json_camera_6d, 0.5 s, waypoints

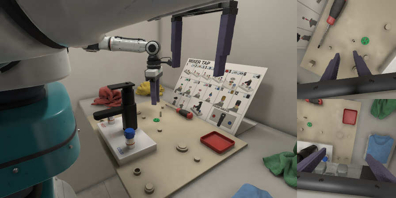R 116 -82 392, 2 93 36, 53 30 -80, 128. L 36 8 800, 5 93 35, -34 35 -88, 42. Base. Camera 382, -2 -93 -36
{"right": {"position": [0.116, -0.082, 0.392], "rotation": [0.849, -0.208, 0.485, 0.527, 0.299, -0.795], "gripper": 0.128}, "left": {"position": [0.036, 0.008, 0.800], "rotation": [0.941, 0.073, -0.331, -0.335, 0.349, -0.875], "gripper": 0.042}, "base": [0.000, 0.000, 0.000]}

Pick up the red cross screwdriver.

{"right": {"position": [0.116, -0.082, 0.392], "rotation": [0.849, -0.208, 0.485, 0.527, 0.300, -0.795], "gripper": 0.128}, "left": {"position": [0.142, 0.011, 0.790], "rotation": [0.596, 0.226, -0.770, -0.800, 0.254, -0.544], "gripper": 0.042}, "base": [0.000, 0.000, 0.000]}
